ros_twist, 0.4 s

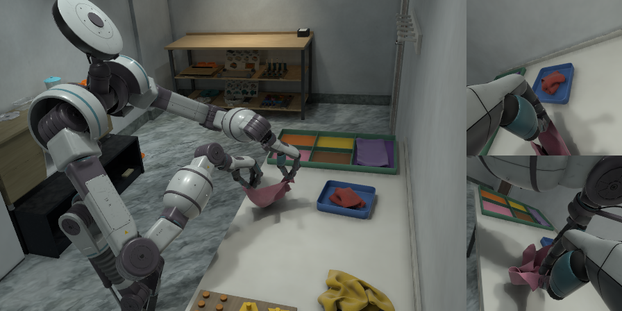R 552 107 159, 18 14 -97, 75 62 23, 0, tips 22 51 151, 29 71 153, 6 72 153. L 699 187 159, -1 1 -100, -90 -43 0, 0, tips 17 -56 150, 26 -63 153, 6 -68 155. Base. Camera 842 -1307 1024, -21 87 -45, 98 20 -7

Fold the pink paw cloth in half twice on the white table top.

right_twist: {linear: {x: 0.030, y: 0.034, z: 0.094}, angular: {x: 0.13, y: -0.14, z: -0.27}}
right_gripper: {position: 0.000}
right_thumb: {thumb_x: 0.000, thumb_y: 0.000, thumb_z: 0.000}
right_index: {index_x: 0.000, index_y: 0.000, index_z: 0.000}
right_middle: {middle_x: 0.000, middle_y: 0.000, middle_z: 0.000}
left_twist: {linear: {x: 0.054, y: -0.005, z: 0.094}, angular: {x: -0.01, y: 0.00, z: -0.25}}
left_gripper: {position: 0.000}
left_thumb: {thumb_x: 0.000, thumb_y: -0.004, thumb_z: 0.001}
left_index: {index_x: 0.000, index_y: 0.000, index_z: 0.000}
left_middle: {middle_x: 0.000, middle_y: 0.000, middle_z: 0.000}
cmd_vel: {linear: {x: 0.000, y: 0.000}, angular: {z: 0.000}}
